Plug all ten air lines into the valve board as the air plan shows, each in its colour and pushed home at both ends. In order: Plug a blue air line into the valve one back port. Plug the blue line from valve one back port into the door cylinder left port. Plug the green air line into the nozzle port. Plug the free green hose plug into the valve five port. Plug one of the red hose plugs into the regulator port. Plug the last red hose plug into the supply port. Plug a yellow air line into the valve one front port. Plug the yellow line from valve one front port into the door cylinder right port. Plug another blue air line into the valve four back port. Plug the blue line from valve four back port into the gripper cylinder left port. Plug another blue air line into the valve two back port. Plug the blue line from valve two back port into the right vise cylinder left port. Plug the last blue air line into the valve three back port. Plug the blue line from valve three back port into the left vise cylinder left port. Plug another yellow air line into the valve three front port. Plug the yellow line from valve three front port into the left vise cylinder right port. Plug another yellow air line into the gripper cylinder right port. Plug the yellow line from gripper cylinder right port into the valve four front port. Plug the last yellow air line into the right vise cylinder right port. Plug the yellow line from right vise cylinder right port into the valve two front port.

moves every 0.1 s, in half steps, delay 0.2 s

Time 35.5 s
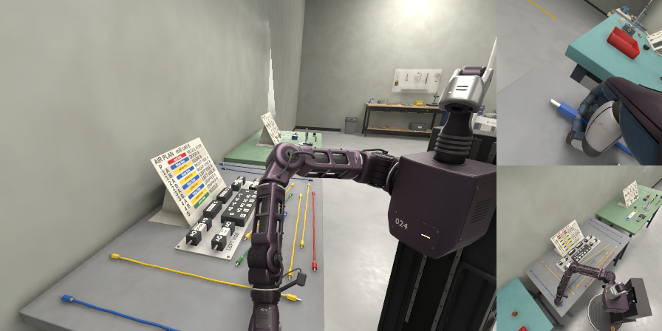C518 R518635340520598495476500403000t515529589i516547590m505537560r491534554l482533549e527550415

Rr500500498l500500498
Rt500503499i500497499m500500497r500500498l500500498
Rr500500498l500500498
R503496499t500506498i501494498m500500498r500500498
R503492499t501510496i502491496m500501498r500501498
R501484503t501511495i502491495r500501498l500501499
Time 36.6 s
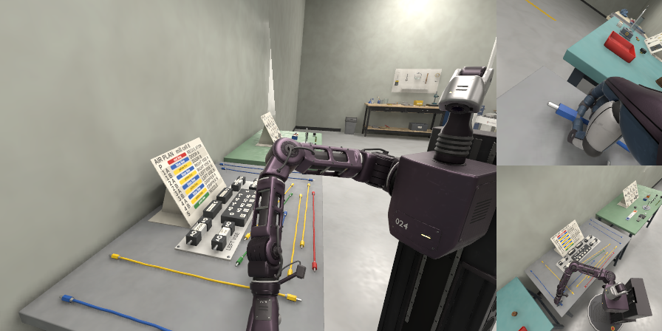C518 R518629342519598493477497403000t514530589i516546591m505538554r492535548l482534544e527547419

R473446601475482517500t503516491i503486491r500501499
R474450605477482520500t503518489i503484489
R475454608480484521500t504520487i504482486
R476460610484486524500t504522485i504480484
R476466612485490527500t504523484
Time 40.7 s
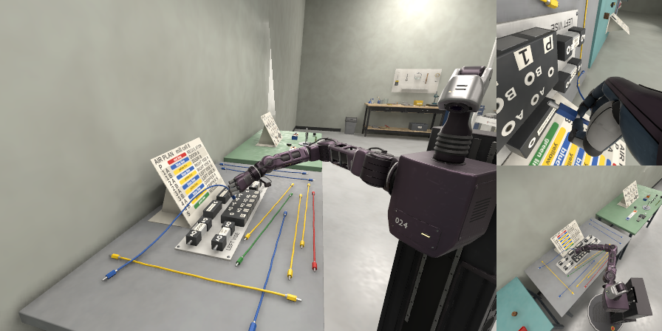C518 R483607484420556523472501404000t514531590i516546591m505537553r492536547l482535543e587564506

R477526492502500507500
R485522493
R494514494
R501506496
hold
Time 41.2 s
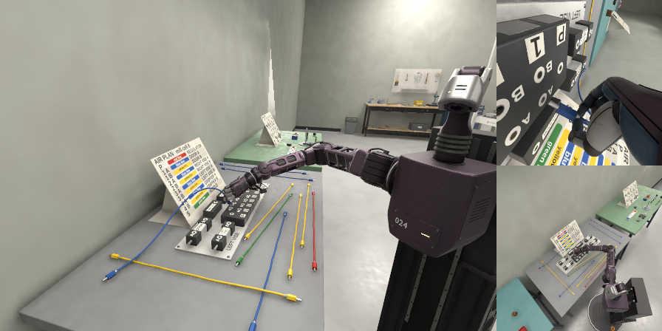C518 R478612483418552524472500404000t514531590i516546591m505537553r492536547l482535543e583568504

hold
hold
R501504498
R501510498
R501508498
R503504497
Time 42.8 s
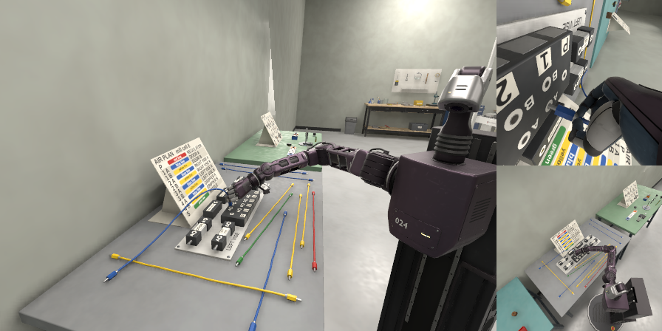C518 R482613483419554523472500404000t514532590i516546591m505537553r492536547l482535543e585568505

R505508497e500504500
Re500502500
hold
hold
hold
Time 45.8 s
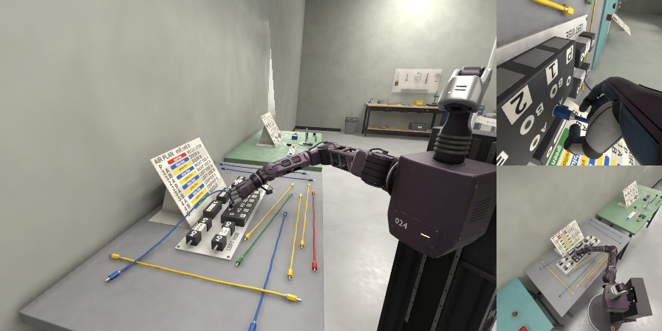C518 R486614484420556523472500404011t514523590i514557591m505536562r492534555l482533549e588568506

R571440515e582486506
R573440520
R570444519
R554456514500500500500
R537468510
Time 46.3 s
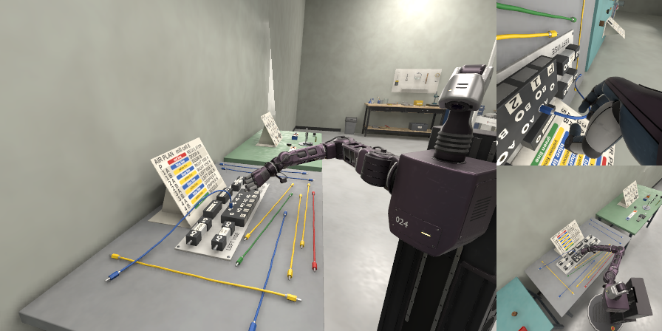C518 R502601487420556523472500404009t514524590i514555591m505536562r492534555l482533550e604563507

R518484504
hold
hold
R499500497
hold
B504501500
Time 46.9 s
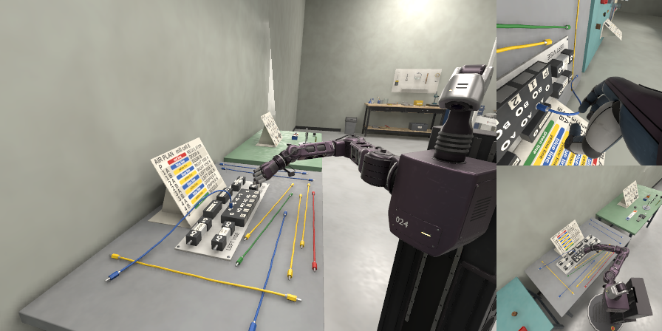C518 R508596489420556523472500404009t514524590i514555591m505536562r492534555l482533550e614561507

B514504500
B529508500
B542512500
B551514500
B554515500
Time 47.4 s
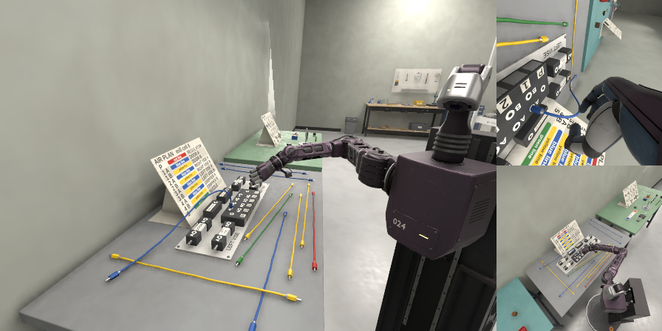C518 R503595485420556523472499404009t514524590i514555591m505536562r492534555l482533550e609561503

B554515500
B546513500
B534509500
B520505500
hold
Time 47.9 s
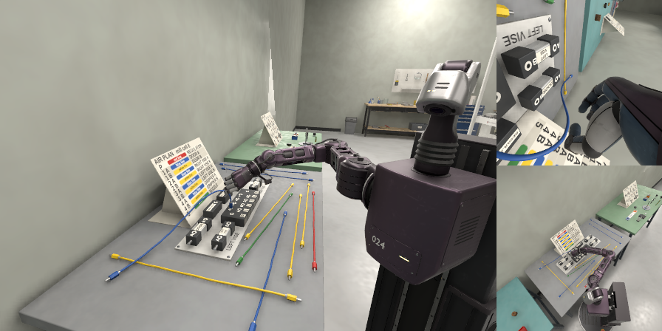C518 R480596465420556523472500404009t514524590i514555591m505536562r492534555l482533550e588561485

hold
hold
hold
hold
hold
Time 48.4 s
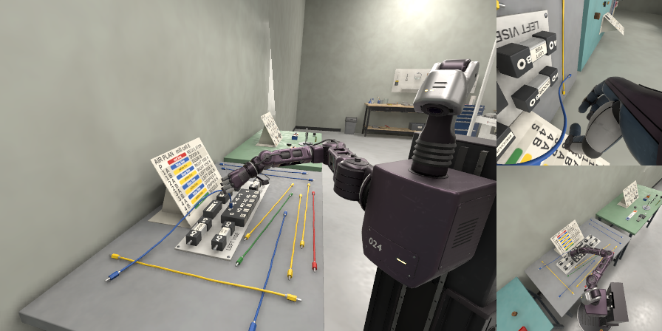C518 R479596465420556523472499404009t514524590i514555591m505536562r492534555l482533550e584561481

hold
hold
R499498497
R489494496497502501500
R471484493492504506500
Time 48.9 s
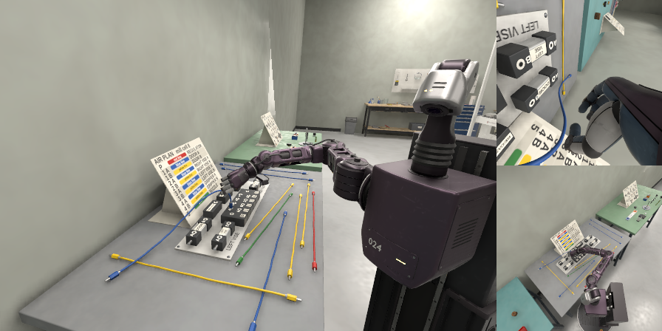C518 R478596464420556523472500404009t514524590i514555591m505536562r492534555l482533550e584561481

R448472491482508509500e456498505
R426460488475512511500e439490505
R404450485468516513500e423486504
R385442479461520517500e406492498
R371438476452524518500
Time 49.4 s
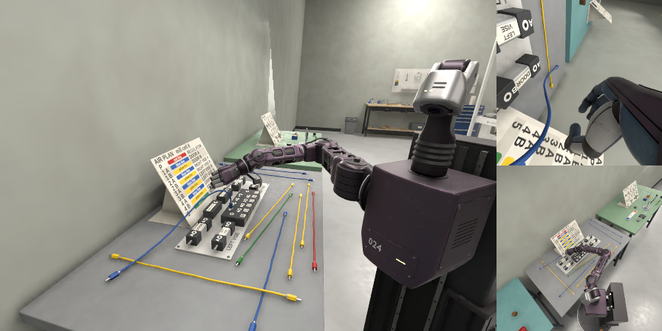C518 R467590463418554521467486407009t514524590i514555591m505536562r492534555l482533550e577560482

R359438473446530516500
R353444468439536512500
R351458461435540506500
R358480453430544500500
R367508444427548491500
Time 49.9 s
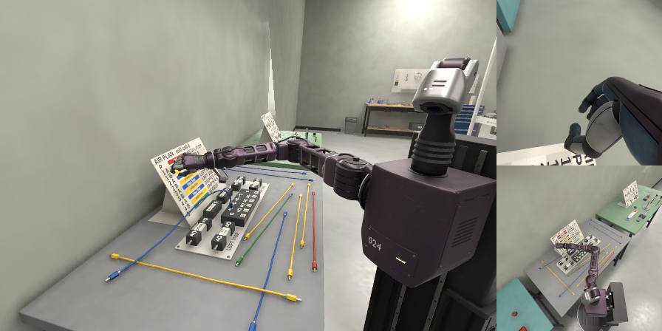C518 R434576457417553517451445433009t514524590i514555591m505536562r492534555l482533550e550558479

R381534433427550480500
R400562421427548472500
R425590408432546463500e399532397
R452608396437542456500e413542393
R477620385441538449500e431540395
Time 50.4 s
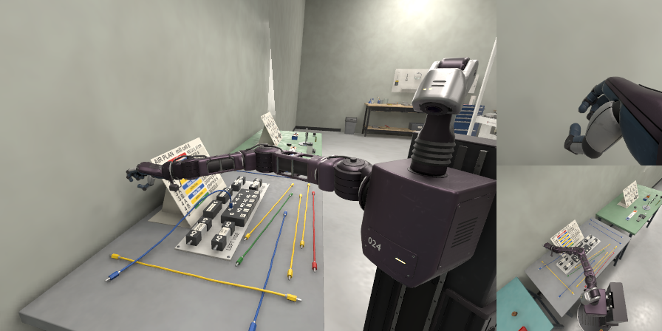C518 R405584442432573508427432497009t514524590i514555591m505536562r492534555l482533550e519562460

R499622382447532449500e445536400
R518614382456528450500
R529598392463522454500
R533578406471514459500
R531558426479510468500
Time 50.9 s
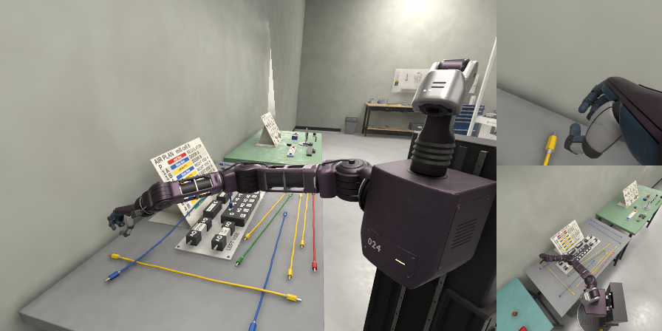C518 R403613414467593485413476543009t514524590i514555591m505536562r492534555l482533550e503571436

R522534452488506479500
R514516475493504489500
hold
hold
hold
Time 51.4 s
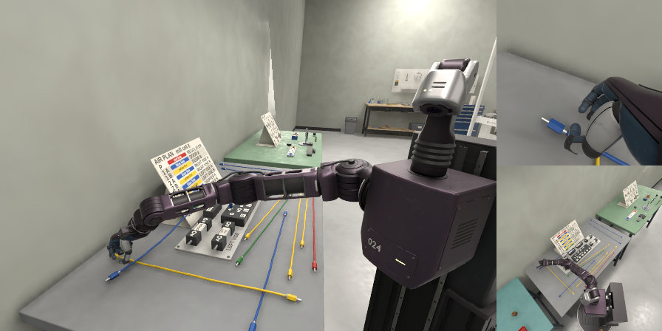C518 R409624400485595473414500550009t514524590i514555591m505536562r492534555l482533550e500575425

hold
hold
R504498501
hold
R504498501
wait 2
R504506495
R504518493499502502500
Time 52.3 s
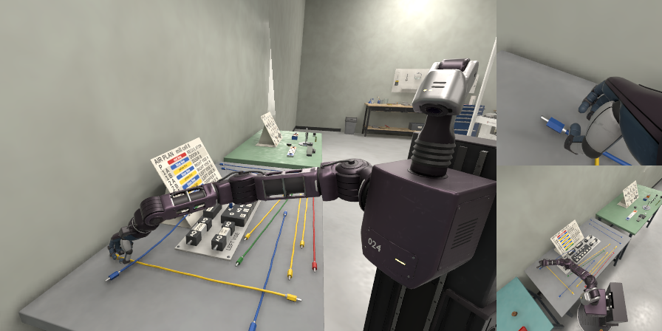C518 R409624400485595473414500550009t514524590i514555591m505536562r492534555l482533550e500575425

R506532489499504502500
R504538489500504500500
R503536491500504500500
R504530493
R503518497
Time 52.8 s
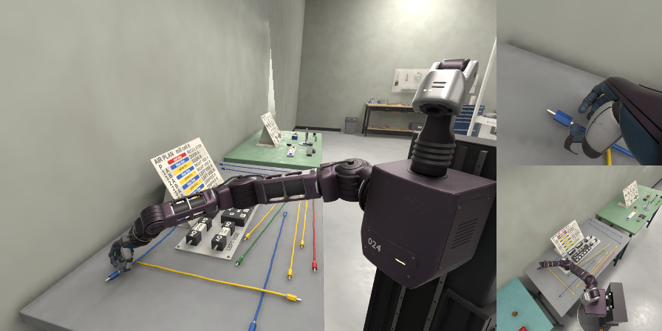C518 R409631399484595473415500552009t514524590i514555591m505536562r492534555l482533550e500578423

R503508499
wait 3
R503500499
Rt500504500i500495500
R503502499
hold
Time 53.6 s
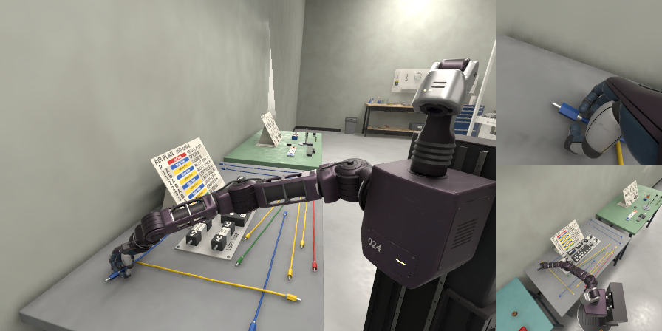C518 R409634398483595473415500553009t514524590i514555591m505536562r492534555l482533550e500580420

Ri501495500
Rt500502500
Ri501495500
Rt500497500i500495500
Rt500499500i499500500
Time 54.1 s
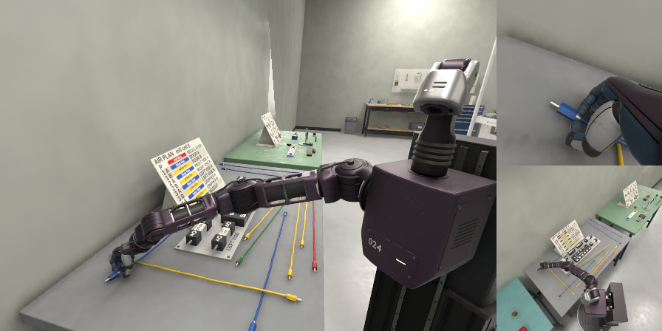C518 R409634398483595473415500553002t515528590i516548592m505536562r492534555l482533550e500580420

Rt500504499i500497498m500500499r500500499
Rt500509497i501494496m500500497r500500497l500500498
Rt501511496i502491495l501500498
Rm500500497
Rm500500497r500500498l501501498
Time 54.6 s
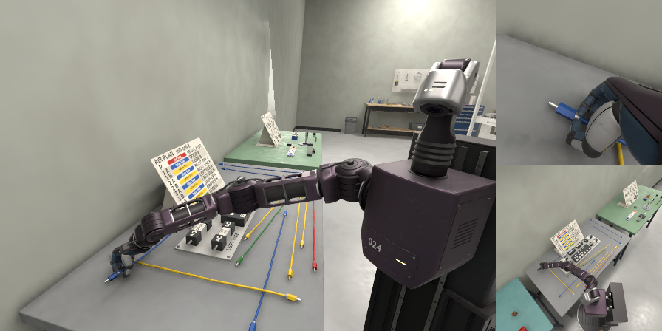C518 R409635398483595473415500553000t515529590i516545591m505536561r492534554l482533549e500580420

Rt501509496r500500498l500500498
Ri502491495m500500497r500500498l500500498
Rr500500498l500500498
R503498499t501512494i502488493m500500497r500500498
R503494499t503519488i504482487l500501498
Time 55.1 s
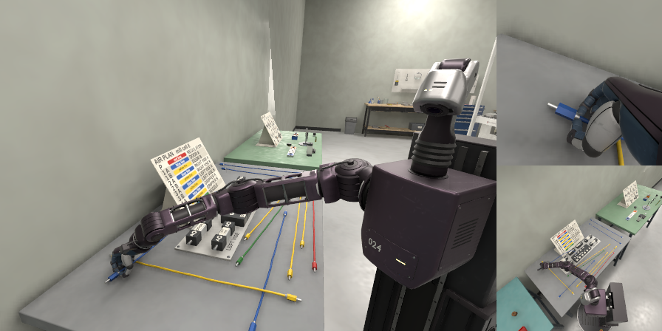C518 R409635398484595473415500553000t515530589i516545591m506537556r492534551l482533546e500580420

R502488501502500501500t503520488m500501498r499501498
R504472501504498501500t502516492i503486491m500501498l500501498
R506456502506494502500t501511495i502490494r500501498
R509440503513486504500r500501499
R511432504522478505500i502489494
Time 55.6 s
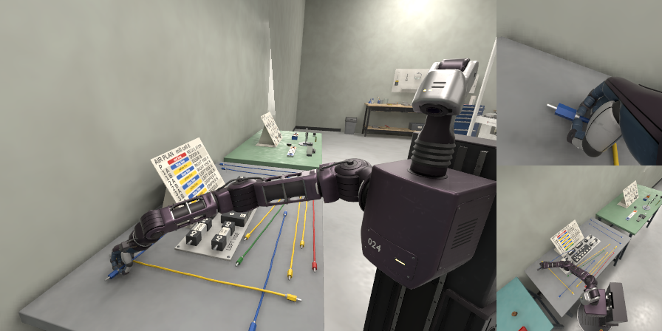C518 R409632398483595475415499552000t515530590i516545591m506538553r491535548l482535543e500579421

R515430505527474507500r500501500
R515430505529472507500e505464537
R516432508529470507500e505460537
R516432508530470506500e508462534
R516432509530470506500e507470530
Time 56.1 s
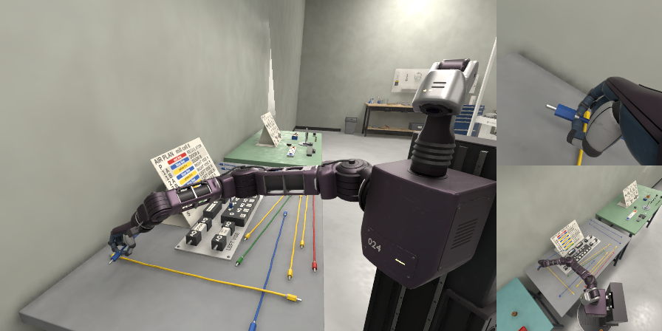C518 R412616400481598491407485533000t515530590i516545592m506538552r492536547l482535543e501572430

R516432508530470506500
R520436511529470507500
R525444514531470508500
R534462526531472508500
R544478533530472506500
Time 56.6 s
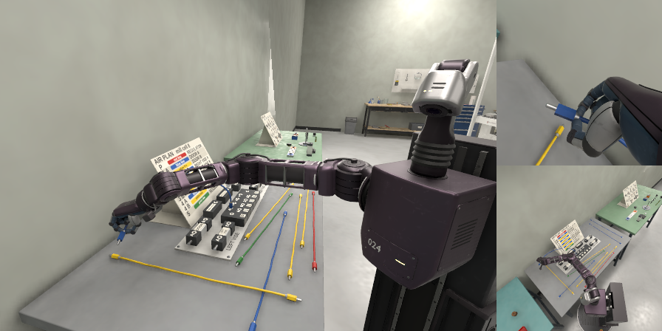C518 R415600404476596510403475504000t515530590i516545592m506538552r492536547l482535543e503565438

R550490540530470506500
R553496543529470507500t501514492i502487491
R555500543531470508500t502516491i503485489
R555500543530470506500t502519489i503483487
R555502543530470506500t503520487i504481485
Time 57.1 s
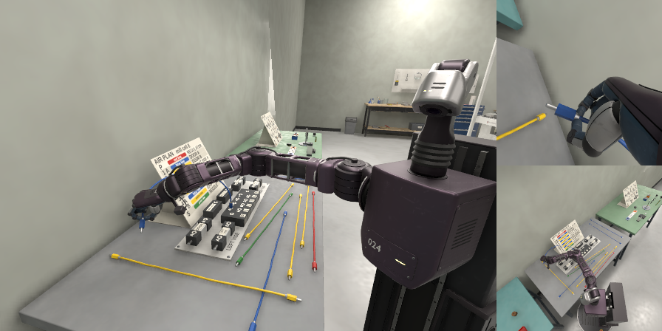C518 R426596413465589527408472473000t515530590i516545591m506538552r492536547l482535543e511562452

R555502545530470506500t503522485i505480483
R555500545531470508500t503523484i505479482
R555500545531470508500i505479483
R555504545530472506500
R553508543530472506500
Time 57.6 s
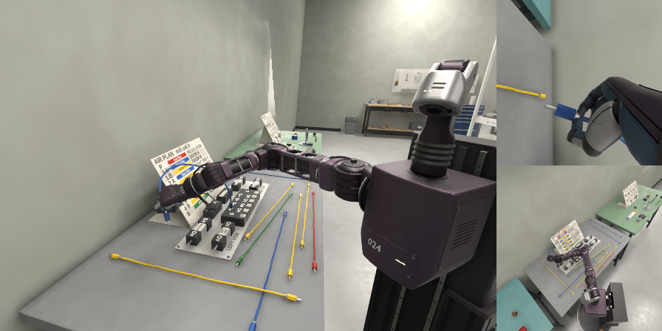C518 R438596425451578539420477444000t515531589i516545591m506538552r492536547l482535543e525561466

R548520539530470506500t503520487i505480485
R543532535530470506500t503519488i505481486
R536544531530472506500t502515491i503485490m500501499r499501499
R531548527527474507500t501511495i502489494l500501499
R525542521522478505500l500501500
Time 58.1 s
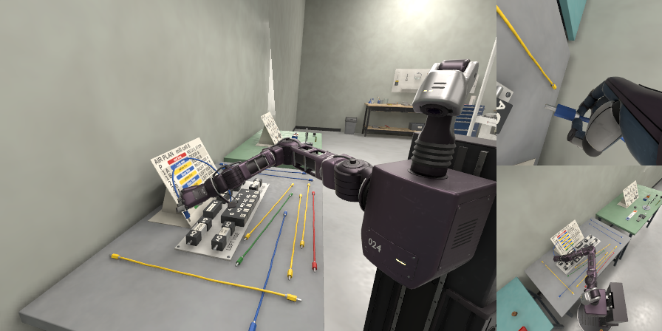C518 R449600435436564543438491422000t515531590i516545591m506538552r492536547l482535543e541559475

R518528514516484503500i502488493m500500501
R509514505t501512494
Rl500499500
R501500498
hold
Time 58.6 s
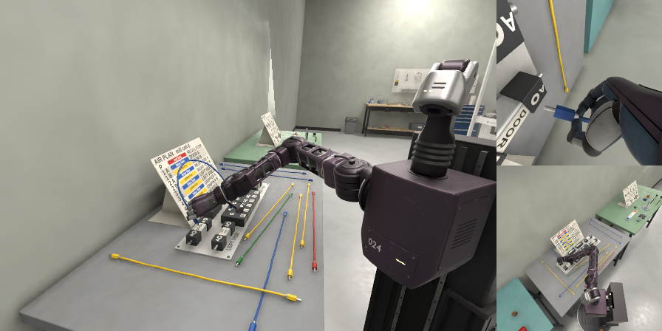C518 R454607439428556542449500414000t515530590i516545592m506538552r491537546l482536542e546557478

hold
hold
hold
R499500497
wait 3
R494504494
R488510492
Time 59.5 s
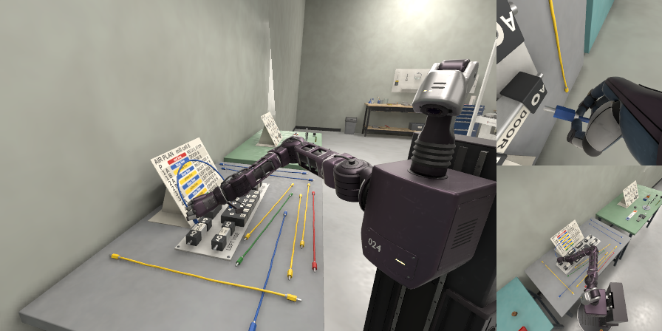C518 R453608439429556542449500414000t515530590i516545592m506538553r491537546l481535542e546558477

R483518488
R483520488
R488518492
R496512494
hold
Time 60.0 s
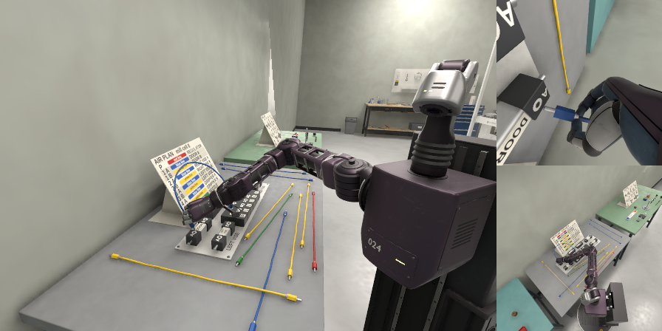C518 R450611437429556542449500414000t515530590i516545592m506538553r491537546l481535542e542559476

hold
hold
hold
R501500498
R500506500
R502510501
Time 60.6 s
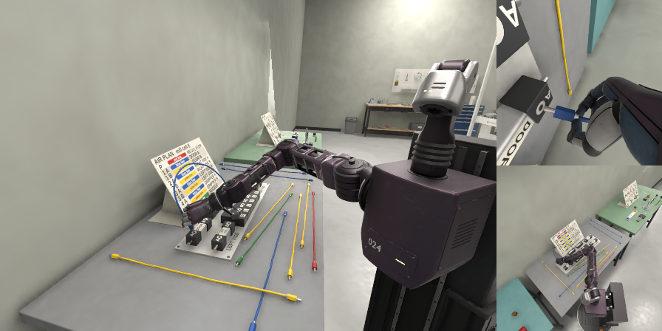C518 R450612437429556542449500414000t515530590i516545592m506538553r491537546l481535542e541559475

R503508499
R503504497
R505502497
R508500501
R512500502t502514492i503486491
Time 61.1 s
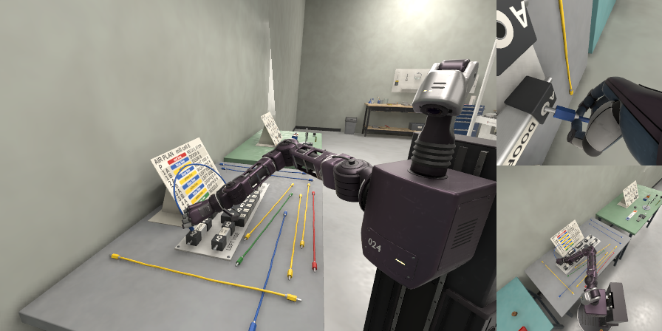C518 R450614437429556542449500414000t515530590i516545592m506538553r491537546l481535542e541560475

R514500502t502517490i503484489
R514500502502500501500t503519488i504482486
R514500502t503521486i505481484
R514500502t503522484i505479482
R512500502t504523484i506478482
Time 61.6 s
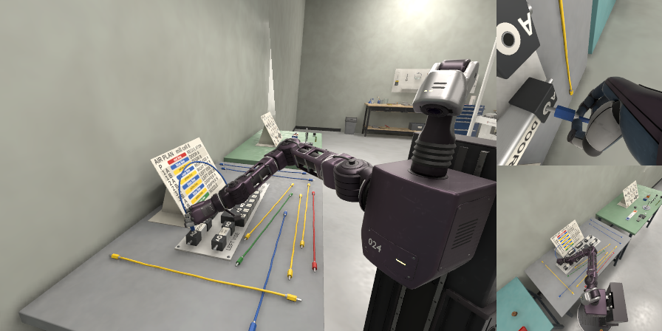C518 R452613438428556542449500414000t515531590i516545592m506538553r491537546l481535542e543559476

R508504501
R504506499
hold
R502506501
hold
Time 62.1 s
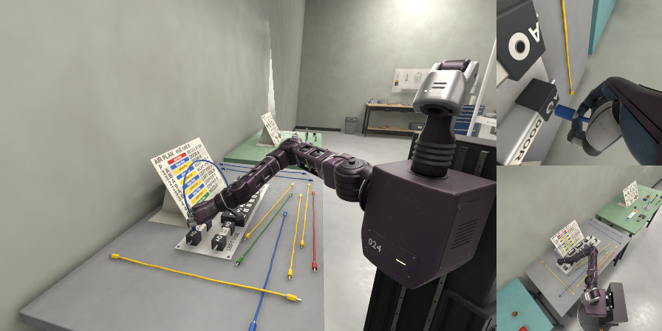C518 R454613438428555542449500414000t515531590i516545592m506538553r491537546l481535542e544559477

hold
hold
R504506501
R505510504t504524481i506477479
R505514504t504525481i506476479
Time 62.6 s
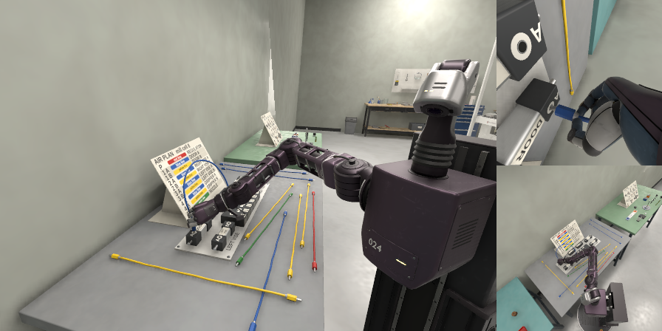C518 R454614438428555542449500414000t515531590i516545592m506538553r491537546l481535542e544559477

R503516503
R504520501
R502524501501498498500
R502524501
hold
